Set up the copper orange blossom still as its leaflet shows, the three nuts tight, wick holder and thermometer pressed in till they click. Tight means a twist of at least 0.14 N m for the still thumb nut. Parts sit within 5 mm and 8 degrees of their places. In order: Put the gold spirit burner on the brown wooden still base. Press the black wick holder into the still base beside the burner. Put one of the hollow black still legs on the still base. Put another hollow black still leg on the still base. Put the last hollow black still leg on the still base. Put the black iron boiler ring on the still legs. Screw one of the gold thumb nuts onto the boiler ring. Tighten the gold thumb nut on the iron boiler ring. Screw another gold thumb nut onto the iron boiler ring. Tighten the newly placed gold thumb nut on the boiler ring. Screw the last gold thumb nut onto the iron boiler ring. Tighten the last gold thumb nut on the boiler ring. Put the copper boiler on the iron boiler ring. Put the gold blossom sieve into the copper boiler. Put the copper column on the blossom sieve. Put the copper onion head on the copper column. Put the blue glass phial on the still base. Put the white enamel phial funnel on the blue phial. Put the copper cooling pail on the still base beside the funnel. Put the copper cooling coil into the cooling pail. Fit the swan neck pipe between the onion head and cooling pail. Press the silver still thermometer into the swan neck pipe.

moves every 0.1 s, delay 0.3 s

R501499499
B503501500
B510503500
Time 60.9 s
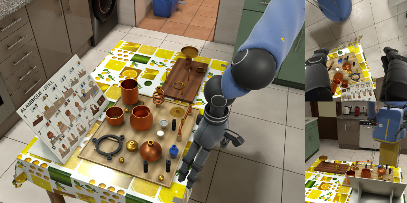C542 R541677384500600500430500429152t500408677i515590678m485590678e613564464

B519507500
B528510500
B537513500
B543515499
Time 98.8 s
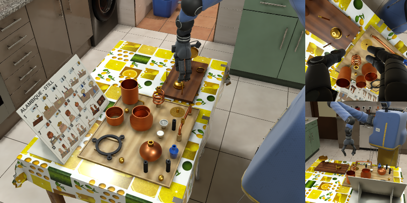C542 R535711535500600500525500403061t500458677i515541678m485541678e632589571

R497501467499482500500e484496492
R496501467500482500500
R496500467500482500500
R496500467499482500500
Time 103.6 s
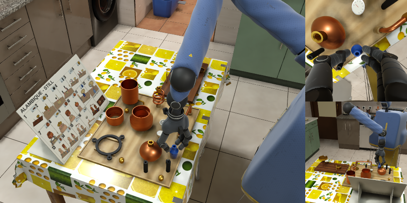C542 R524743451500600500590500543031t500472676i515526678m485526678e564595531

Rm500496500
Rt500505500i500496500m500496500
Rt500504500i500496500m500496500
Rt500504500i500496500m500496500
Rt500504500i500496500m500496500
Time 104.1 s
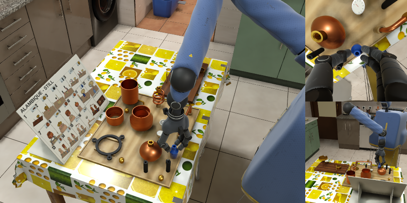C542 R524743451500600500590500543025t500476676i515523678m485523678e564595531

Rt500504500i500496500m500496500
Rt500504500i500496500m500496500
Rt500504500i500496500m500496500
Rt500504500i500496500m500496500
Rt500499500i500495500m500496500
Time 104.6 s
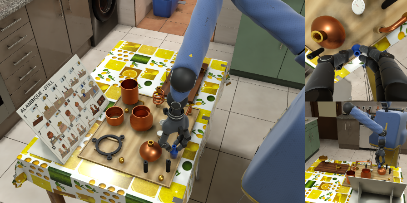C542 R524743451500600500590500543014t500481676i515518678m485518678e564595531

Rt500499500i500501500m500496500
Rt500504499i500499499m500499500
Rt500510497i500496498m500498499
Rt500510496i500494498m500497498
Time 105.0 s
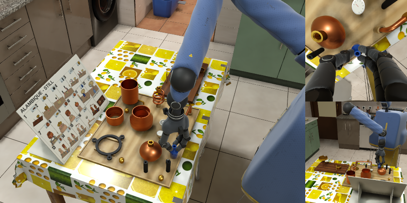C542 R524743451500600500590500543008t500484677i515514678m485514678e564595531

Rt500508497i500493498m500495498
Rm500494497
Ri500492497
Rt500508497m500494498
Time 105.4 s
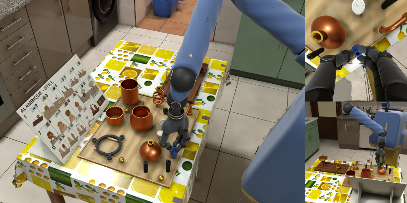C542 R524743451500600500590500543006t500486676i515515678m485514678e564595531

R500499499
R500497500m500494498
R500494501
R498494503t500509496
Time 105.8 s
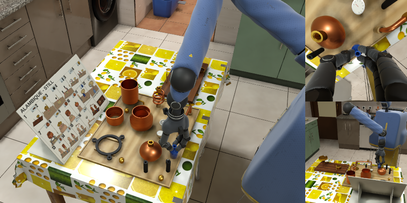C542 R524743451500600500590500543005t500486676i515514678m485513677e564595531

R496496507i500492497m500493497e505496503
R495497509
R495498510
R495499510i500491497
